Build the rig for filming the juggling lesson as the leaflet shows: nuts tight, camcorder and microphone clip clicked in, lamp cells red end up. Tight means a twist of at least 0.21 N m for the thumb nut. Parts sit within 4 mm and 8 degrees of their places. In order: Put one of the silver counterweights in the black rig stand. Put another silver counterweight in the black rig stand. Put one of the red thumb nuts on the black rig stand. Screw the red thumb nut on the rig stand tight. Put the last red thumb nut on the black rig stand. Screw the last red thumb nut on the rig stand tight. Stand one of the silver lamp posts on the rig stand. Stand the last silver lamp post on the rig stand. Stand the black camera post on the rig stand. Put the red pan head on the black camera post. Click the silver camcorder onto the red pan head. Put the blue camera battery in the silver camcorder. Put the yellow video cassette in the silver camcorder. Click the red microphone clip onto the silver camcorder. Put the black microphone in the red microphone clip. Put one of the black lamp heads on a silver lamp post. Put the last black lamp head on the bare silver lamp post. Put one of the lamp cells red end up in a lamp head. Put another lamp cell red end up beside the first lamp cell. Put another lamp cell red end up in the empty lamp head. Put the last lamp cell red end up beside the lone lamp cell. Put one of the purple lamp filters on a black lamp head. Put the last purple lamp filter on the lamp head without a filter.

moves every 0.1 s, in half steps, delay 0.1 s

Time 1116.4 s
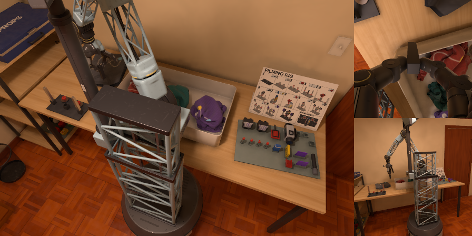C553 R381723514503600503562496579014t500480675i530596676m500517677r470596676e441574453

R296506431501460503500
R299510433501472503500
R325532440
R361562451499496502500
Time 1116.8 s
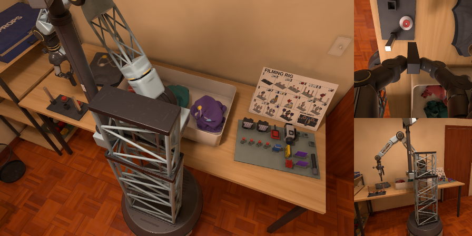C553 R340725500502600504539495592014t500480675i530596676m500517677r470596676e422583454

R415594468
R457610484
R486606498
R496588503
